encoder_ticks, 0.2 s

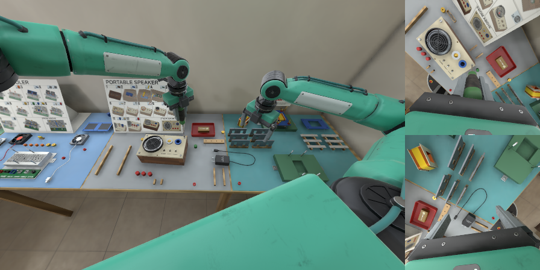R joints 76 79 -73 129 90 -94 -60, 424 -373 185, 0 0 -100, -94 -34 0, 110. L joints 117 -2 -118 81 120 -69 91, 584 -96 221, 5 2 -100, 36 -93 -1, 29. Torso joints 624. Base. Head -20 49. Camera 128 -30 610, 62 -23 -75, -34 -94 0
2915,2945,1221,3512,3072,975,1360,110,3376,2031,701,2968,3414,1260,3086,29,624,0,0,2048,1819,2602

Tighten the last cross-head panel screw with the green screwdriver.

2915,2945,1221,3511,3072,975,1360,110,3339,2050,745,2967,3368,1239,2760,0,624,0,0,2048,1818,2602
